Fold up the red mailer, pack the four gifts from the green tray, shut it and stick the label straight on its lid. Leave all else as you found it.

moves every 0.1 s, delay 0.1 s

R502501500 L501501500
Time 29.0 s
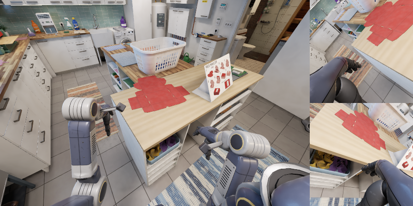C542 R551619315500600501482499598096t515488623i521606624m504606625r487607622l472604602e546632251 L444604335500600500518500402096t515512623i521394624m504394625r487393622l472396602e444619273 E489542

E508509
E526528
E543547
E546550
hold
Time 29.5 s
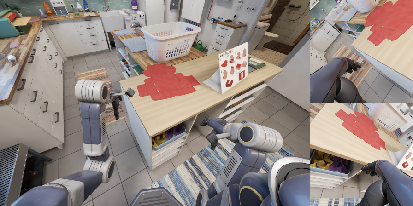C552 R564615308500600500498500600096t515488623i521606624m504606625r487607622l472604602e549628246 L462600345500600500502500400096t515512623i521394624m504394625r487393622l472396602e451616283 E498552

hold
hold
hold
hold
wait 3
R501500502501500501500
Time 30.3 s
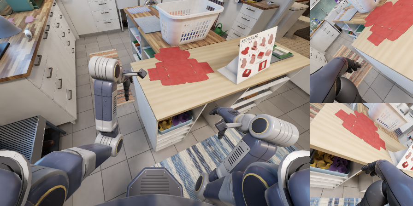C554 R567614306500600500501500600096t515488623i521606624m504606625r487607622l472604602e550628245 L465600347500600500499500400096t515512623i521394624m504394625r487393622l472396602e453615286 E500554

R500495507504499501500
R500489513507499501500
R499483518510498502500
R498476523513497503500e508498518
R498469527516496503500e512497521
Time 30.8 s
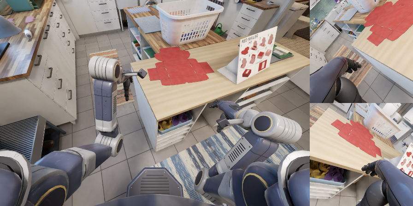C554 R565604317496598518498482598096t515488623i521606624m504606625r487607622l472604602e552627252 L465600347500600500499500400096t515512623i521394624m504394625r487393622l472396602e453615286 E500554

R498461529519496503500e514496525
R497454528521495502500e517494528
R496448525522493501500e522491529
R496443522523492500500e528488529
R495441517523491499500e534485528
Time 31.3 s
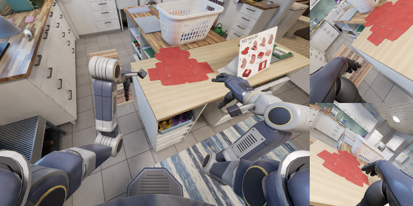C554 R562575332490583555487445582096t515488623i521606624m504606625r487607622l472604602e564623266 L465600347500600500499500400096t515512623i521394624m504394625r487393622l472396602e453615285 E500554

R492441510521490498500e539481525
R489444504519489496500e544476521
R487449498517488494500e548472515
R485458493514487493500e550469509
R483468490509487493500e552464502
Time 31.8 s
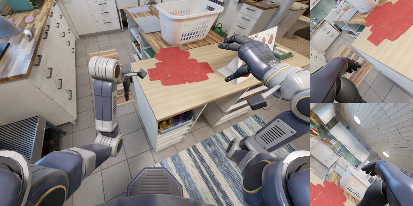C554 R555548333484566574466426559096t515488623i521606624m504606625r487607622l472604602e589610274 L465600347500600500499500400096t515512623i521394624m504394625r487393622l472396602e453615285 E500554

R483478489504488493500e552460495
R485488488500489493500e549457489
R487498488496491494500e545455483
R491506489492493495500e541453478
R495511490489494496500e536452474
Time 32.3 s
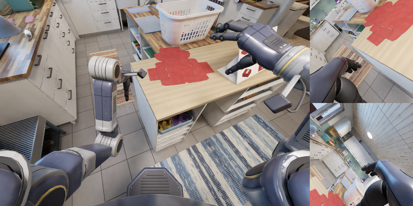C554 R545543327480572566446435554096t515488623i521606624m504606625r487607622l472604602e614589264 L465600347500600500499500400096t515512623i521394624m504394625r487393622l472396602e453615285 E500554

R499515491488496498500e529452471
R502518492487499499500e524453470
R505518493486501500500e518454474
R507517494486502502500e513458476
R508516495488503503500e508461478
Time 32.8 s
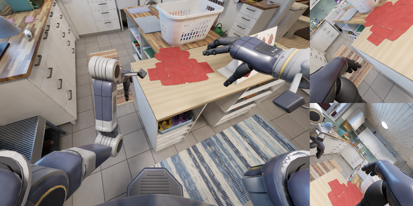C554 R546552323479585548446449567096t515488623i521606624m504606625r487607622l472604602e625569245 L465600347500600500499500400096t515512623i521394624m504394625r487393622l472396602e453615286 E500554

R509514496489504502500e506465484
R508511496491504502500e504470488
R507508497494503502500e502475491
R506506498496502501500e502481496
R504503499498501501500e501483501
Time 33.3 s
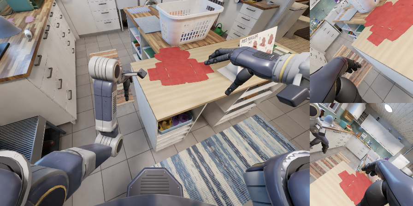C554 R548557321479591537451458577096t515488623i521606624m504606625r487607622l472604602e626560236 L465600347500600500499500400096t515512623i521394624m504394625r487393622l472396602e453615286 E500554

Re501488505
L502500500
hold
hold
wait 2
R504502499
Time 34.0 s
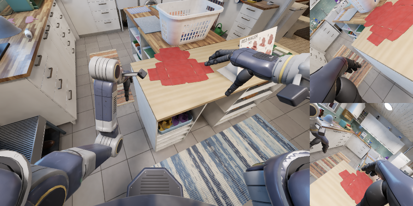C554 R549557321479591536452458577096t515488623i521606624m504606625r487607622l472604602e626559235 L465600347500600500499500400096t515512623i521394624m504394625r487393622l472396602e453615285 E500554

R505502499
hold
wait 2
L501500500
L501498501501501500500
L500494504503501499500
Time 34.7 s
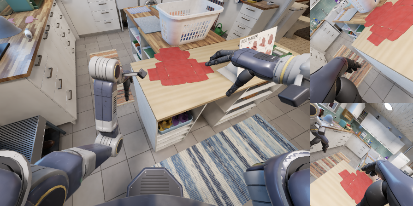C554 R549558321479591536452458577096t515488623i521606624m504606625r487607622l472604602e626560235 L465600347500600500499500400096t515512623i521394624m504394625r487393622l472396602e453615286 E500554

L499488508506502498500e489498506
L498483510508503498500e484497509
L496478511509504498500e483495510
L495473512511505497500e480492510
L494468513513505497500e476491510
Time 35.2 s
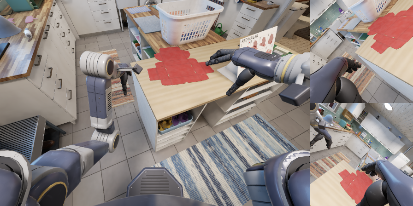C554 R549557321479591536452458577096t515488623i521606624m504606625r487607622l472604602e626560235 L464590352504599513494513401096t515512623i521394624m504394625r487393622l472396602e446611291 E500554

L492464512515506498500e472490510
L491460510516507499500e468488509
L490458507517508500500e463486507
L490457503517508501500e459484505
L490457499516509502500e456483502
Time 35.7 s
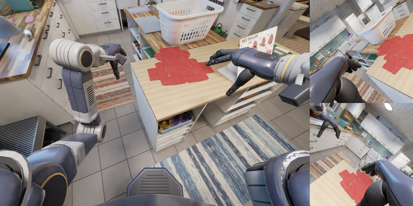C554 R549557321479591536452458577096t515488623i521606624m504606625r487607622l472604602e626560235 L458568359510591540482541411096t515512623i521394624m504394625r487393622l472396602e430604297 E500554

L491459495516510504500e453481497
L492463490515510505500e450480490
L493468486512510506500e448479485
L495473483510510506500e448477479
L497480480508510507500e449477472
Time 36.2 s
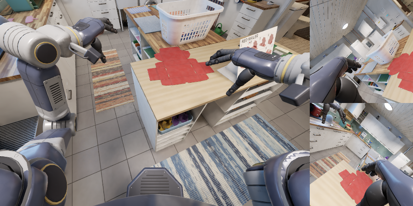C554 R549557321479591536452458577096t515488623i521606624m504606625r487607622l472604602e626560235 L453546354512577562460561431096t515512623i521394624m504394625r487393622l472396602e404590294 E500554

L498487478505509507500e452477466
L498495478502509506500e455477459
L498501478499508505500e459478454
L498506477497507504500e465478450
L498509477495506503500e470479448
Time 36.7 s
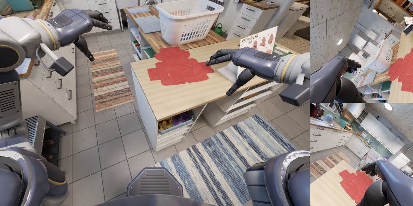C554 R549557321479591536452458577096t515488623i521606624m504606625r487607622l472604602e626560235 L451543342513577563444558441096t515512623i521394624m504394625r487393622l472396602e382574275 E500554

L497512478493504501500e475480445
L496514480491503500500e481480446
L496515481491502498500e488483447
L496515482491500497500e493485450
L496513484490499496500e496487455
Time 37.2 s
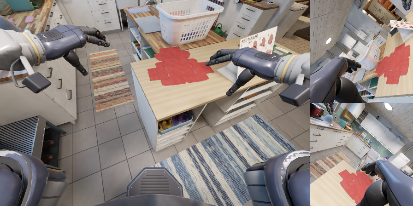C554 R549557321479591536452458577096t515488623i521606624m504606625r487607622l472604602e626560235 L448550331516584551441550436096t515512623i521394624m504394625r487393622l472396602e372560250 E500554

L496512486491498495500e500489458
L496511488492497495500e502492461
L496509490493497495500e504495467
L497507493494497496500e503497473
L498506495495497497500e503500477
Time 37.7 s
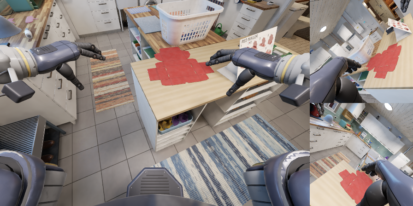C554 R549557321479591536452458577096t515488623i521606624m504606625r487607622l472604602e626560235 L445556323522590538449544426096t515512623i521394624m504394625r487393622l472396602e372550233 E500554

L499504496497498497500e504503480
L500503498498499498500e503506486
hold
hold
hold
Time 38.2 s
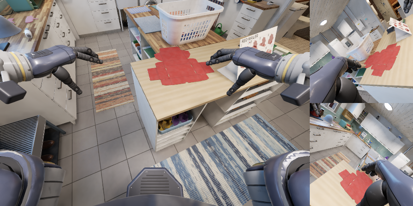C554 R549557321479591536452458577096t515488623i521606624m504606625r487607622l472604602e626560235 L444557322524590536452543424096t515512623i521394624m504394625r487393622l472396602e373547229 E500554

hold
hold
hold
L503501501
L504502502
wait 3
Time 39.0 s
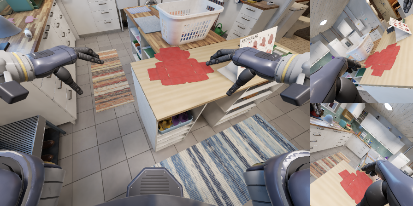C554 R549557321479591536452458577096t515488623i521606624m504606625r487607622l472604602e626560235 L444557322524590536452543424096t515512623i521394624m504394625r487393622l472396602e373547229 E500554

R502503500 L502502501
R502508500e502493506 L502507501e500515496
R503516501e502501506 L502515501e501524495
R503523501e502510507 L503522501e500532496
R503528501e501514507 L503526501e500536496
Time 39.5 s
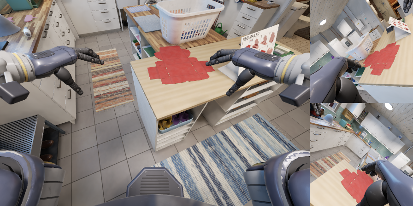C554 R550557321479591536452458577096t515488623i521606624m504606625r487607622l472604602e626560235 L444557322524590536452543424096t515512623i521394624m504394625r487393622l472396602e373547229 E500554

R502530500e501516506 L502530501e500538495
R502528500e501515506 L502528501e501536495
R502525500e502512507 L502524501e501534495
R503523501e502510508 L502521501e500532496
R503518501e502506509 L502517501e500529497
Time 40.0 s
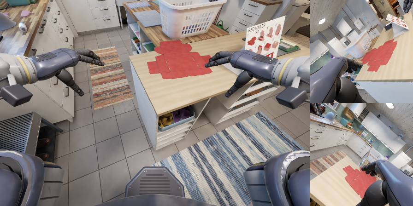C554 R549558321479591536452458577096t515488623i521606624m504606625r487607622l472604602e626559234 L444558322524590536452543424096t515512623i521394624m504394625r487393622l472396602e373547229 E500554

R502509501e502498509 L502509501
R502503500e502493507 L502503501
hold
hold
hold
B500499500
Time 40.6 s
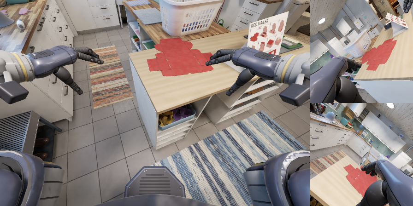C554 R549557321479591536452458577096t515488623i521606624m504606625r487607622l472604602e626560235 L444557322524590536452543424096t515512623i521394624m504394625r487393622l472396602e373547229 E500554

B501493503
B503484507
B506473510
B508463513
B509455518
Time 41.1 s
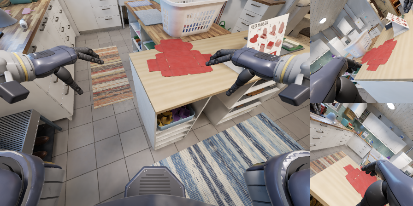C553 R549557322479591537452458577096t515488623i521606624m504606625r487607622l472604602e626560238 L444557323524590536452543424096t515512623i521394624m504394625r487393622l472396602e373548233 E500554

B511449523
B513444525
B513440527
B514437528
B515434529
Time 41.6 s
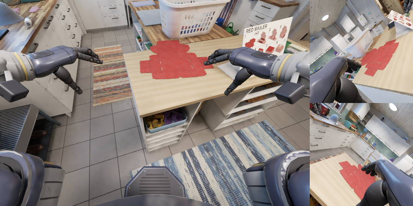C554 R547558321478591536452458577096t515488623i521606624m504606625r487607622l472604602e623558235 L442558322523591535452542424096t515512623i521394624m504394625r487393622l472396602e370550228 E500554

B514434528
B513436527
B513440526
B512444524
B510450521
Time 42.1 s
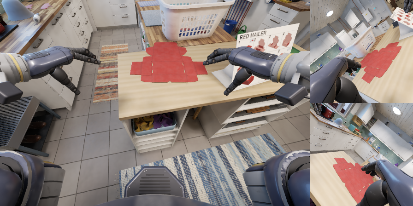C554 R546557321478591536452458577096t515488623i521606624m504606625r487607622l472604602e622557236 L441557322523590536452543424096t515512623i521394624m504394625r487393622l472396602e369550228 E500554

B509457518
B507466514
B505475511
B503485507
hold
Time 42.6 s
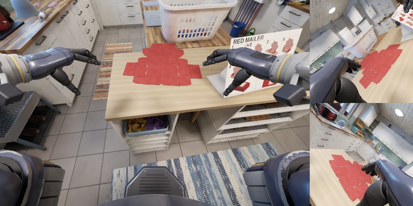C554 R546558321478591536452458577096t515488623i521606624m504606625r487607622l472604602e622558236 L441557322523591536452542424096t515512623i521394624m504394625r487393622l472396602e369551227 E500554

hold
hold
hold
hold
hold
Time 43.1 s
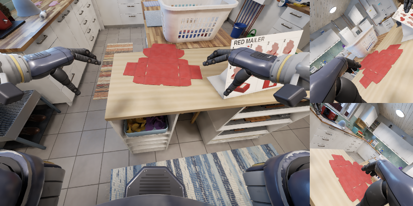C554 R547557321479591536452458577096t515488623i521606624m504606625r487607622l472604602e623558236 L441558322524590536452543424096t515512623i521394624m504394625r487393622l472396602e370550228 E500554

Re500508508
Re499522520
Re497531528
Re494532531
Re491530532
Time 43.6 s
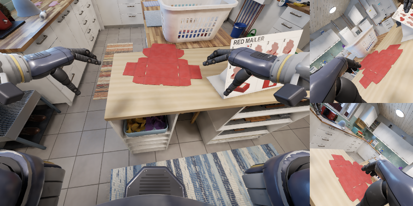C554 R547557321478591536452458577096t515488623i521606624m504606625r487607622l472604602e621570246 L441557322523590536452543424096t515512623i521394624m504394625r487393622l472396602e370550228 E500554

Re488528533
Re490519525
hold
hold
hold
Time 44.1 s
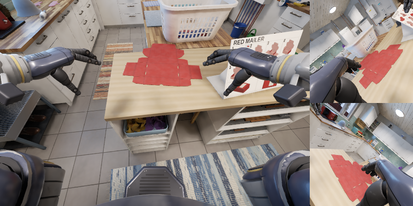C554 R546558321478591536452458577096t515488623i521606624m504606625r487607622l472604602e618579255 L441558322523590536452543424096t515512623i521394624m504394625r487393622l472396602e370550227 E500554

Le499504504
Le497519513
Le497531524
Le499537530
Le502537532
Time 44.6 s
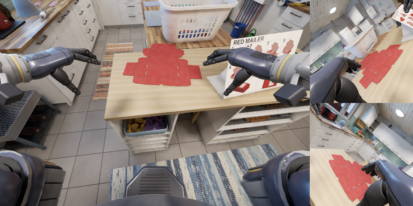C554 R546558321478591536452458577096t515488623i521606624m504606625r487607622l472604602e618579255 L441558322524590536452543424096t515512623i521394624m504394625r487393622l472396602e369563236 E500554

Le505535533
Le507532533
Le510530535
Le511523531
hold
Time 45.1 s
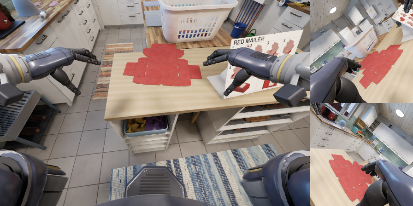C554 R546557321478591536452458577096t515488623i521606624m504606625r487607622l472604602e618579255 L441558322524590536452543424096t515512623i521394624m504394625r487393622l472396602e374581253 E500554

hold
hold
hold
Rt517509502i501507497m500503500r500501500
Rt548539497i502520490m500516497r499508497l499502499
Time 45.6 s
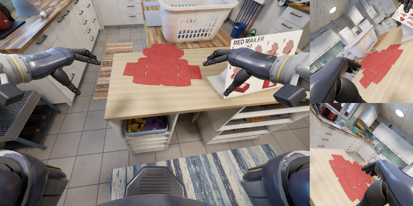C554 R546558321478591536452458577096t518489624i521607624m504607625r487607622l472604602e618579255 L441558322523590536452543424096t515512623i521394624m504394625r487393622l472396602e374581253 E500554

Rt560569479i504529482m500529491r498521491l496506496
Rt539589459i505531476m500538482r496526486l492512490
Rt500580455m500530481r496527481l491514487
Rt481551470l492513486
Rt481523488m501507493r499510491l495509490
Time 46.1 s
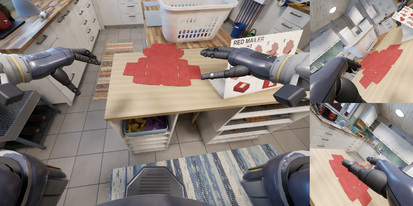C554 R546558321478591536452458577035t568595579i526640602m504651605r483640602l463617592e618579255 L441558322523590536452543424096t515512623i521394624m504394625r487393622l472396602e374581253 E500554

Rt488508497i500504495r499505495
Rt493504499
Rm500500499 Lt517491502i501493497m500497500
Rm500501499 Lt548461497i502480490m500484497r499493498l499498499
Rt501500500m500500499 Lt560431479i504471482m500471491r498479491l496494496
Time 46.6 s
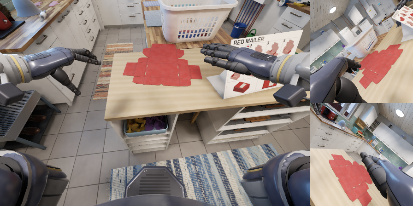C554 R546558321478591536452458577028t556603575i526641601m505653602r482645597l461620589e618579255 L441558322523590536452543424096t524508624i521392623m504392625r487393622l472396602e374581253 E500554

Rt501500499 Lt539411459i505469476m500462482r496474486l492488490
Rt499500499 Lt499420455m500470481r496473481l491486487
Lt481449470r497483486l492487486
Lt481477487m501493493r499489490l495491490
Lt490492497i500496495r499495495
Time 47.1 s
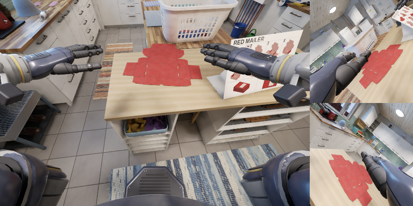C554 R546558321478591536452458577028t555604574i526641601m505653602r482645597l461620588e618579255 L441558322523590536452543424031t562400576i526360601m504348604r483358600l462381590e374581253 E500554

Rt499501500 L501502502t493496499m500499498
L504512518499501501500r500499499
R500503502t500501500 L508523535497502502500t498498499
R501514519498502499500t501500500 L510528543496502503500
R502526536496505499500 L510528545497502503500
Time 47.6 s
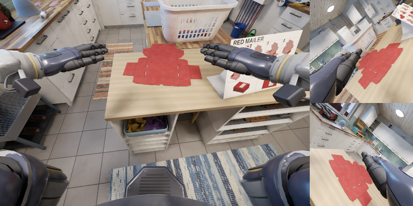C554 R547559322479591536452458577028t555604574i526641600m505653602r482645597l461621588e617580257 L444564332522592532449539423028t556396575i526359601m504347602r482355597l461380589e377583262 E500554

R503531543496506498500 L509528545497502503500t497499500
R503531543496506498500t501499500 L509528544497502503500t496498500e509499527
R502531543496506498500 L510528543498502503500t497499500e510497527
R502531543496506498500t500500501 L510528543498502503500t501500500
R503532544496506498500e491500522 L510528544497502503500
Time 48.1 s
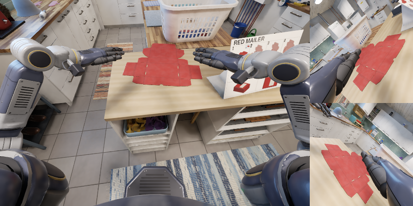C554 R548576347486595528460468586029t556604574i526641600m505653602r482645597l461621588e613583267 L450580358518595524443530423027t553395574i526359601m504347602r482355598l461380588e383582277 E500554

R503532544496506498500e491501521 L509528544497501503500t502501500
R503532544497506498500e488501523 L509528544498501503500t501500500
R503531544497506498500e487499525 L510527544498502502500
R502531544496506498500 L510527544498502502500
R502531544496506498500 L509527544498502503500t498499500
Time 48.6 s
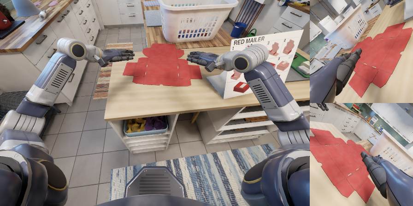C554 R550592369491597522468477592028t556604575i526641600m505653602r482645597l461621588e606583280 L454594380514597518440523424028t556396574i526359601m504347602r482355598l461379588e393580293 E500554

R503532544497506498500l499502497 L509527544497502503500t496499500
R503532544497506498500 L510527544497502503500
R502533541497506499500e479494527 L510529541498501503500t500501500
R502535536497505499500 L508533535499501502500t503501500
R502542521 L504540520
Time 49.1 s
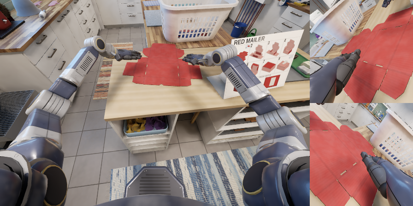C554 R552610392496599514477485596028t556604575i526641600m505653602r482645597l460621588e595582293 L460610402509599511436514425027t553396574i526359601m504347602r482355598l461379588e413576308 E500554

R500546506 L501545506e515511503
R500531498 L499530499501500500500e506508499
R500511498 L499510498
hold
hold
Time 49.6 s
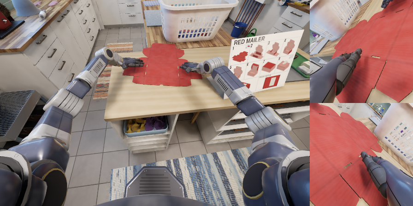C554 R552625395496599514479486597028t556604575i526641600m505653602r482645597l460620588e593587292 L460624406509599511435514425028t556396574i526359600m504347602r482355598l461379588e416580308 E500554

hold
hold
R499499499 L499500498
R497499498 L497500496
hold
hold
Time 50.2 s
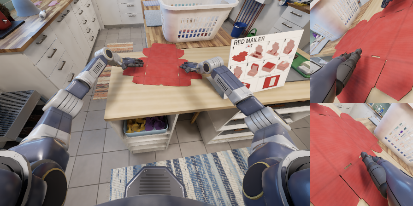C554 R551624395496599514479486597028t556604575i526641600m505653602r482645597l460620588e593587292 L459624406509599511435514425028t556396574i526359600m504347602r482355598l461379588e415580307 E500554

hold
R499508498 L499508498
R498516497 L498515497
R497519497 L498519496
R498518497 L498518497
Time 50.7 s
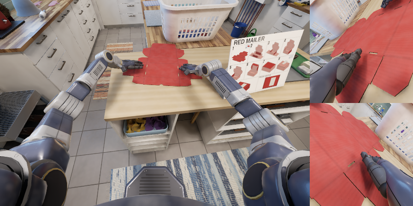C554 R551630395496599513479486597028t556604575i526641600m505653602r482645597l460620588e591590291 L459629405509599511435514425028t556396574i526359600m504347602r482355598l461379588e416583306 E500554

R499515498 L499515498
R500513498i501502497m500499502 L500512498m500501502
R500514498i501501498m500499502 L500514498i501498497m500501502
R500516499i501501498 L500515499r500500499
Ri502500499m500497504 L500514499i501499498m501503504
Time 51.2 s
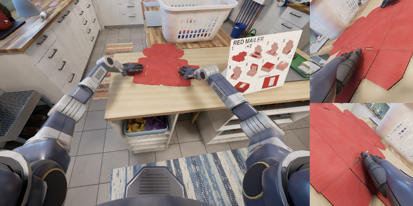C554 R551634396496598517479482596032t556604575i526644596m504657598r482647596l460620588e591593291 L459634406511598514436518425031t556396574i526356596m504344598r483354596l461379588e417586307 E500554

R500513499i502497502r501498502 Li501500499r500501501
Ri502499500 Li501503502l499498497
Ri502497502m500495506 Li502501500
R500511496i502499500r500497504e500494505 L500510497i501504502r499503503
R499511481494499498500i502496502m500494507r500496504e507500494 L499510482495499504500i502501499m501505506r499503503
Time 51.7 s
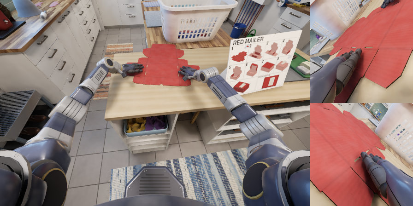C554 R551634395496598519479480596033t556604575i526645595m504657597r482647595l460621588e591594290 L459634405512598515436519425032t556396574i526355595m504343597r482353595l460379588e417587306 E500554

R498511463494498498500i502499499m500493508r500496505e513508480 L499510465m501506507r499503504
R497509451494497499500i502498500m501492510l500502498 L498509453496498503500i502503502m502507509r500503504
R497509448494496499500i502499498m501491511r501495506l500502497 L498508450i501503503m502509510e472515470
R497509449494496499500i501499500m502490511r501494507 L498508451495498502500m502509511r502505506e477512471
R497509451494496499500i500498501m502490512l500502497 L498509453i500502503m502510511r502505506
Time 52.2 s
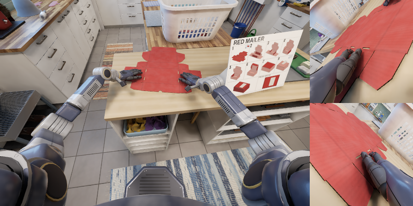C554 R549634371495598519474481595033t556604575i529645592m503657597r482647595l461621588e597602272 L458634383511598515440519422032t556396574i528356594m504343597r481353595l460379588e401597289 E500554

R497509451494496499500i499498504m502488513r502493508 L498509453495499503500m502511512r502506507
R497510450494496499500i498499503e506508467 L498510452495498503500i500502503m502512513
R497510450494496499500i498499504m503487514r502492508l499502497e506505466 L498510452495498502500i500502503m502513513r502506507
R497510450493496499500m503486514 L498510452494499502500i500502503m502513513
R498510450493496499500m503486515r502493508 L498510452494499503500i500502503m502513513e496511468
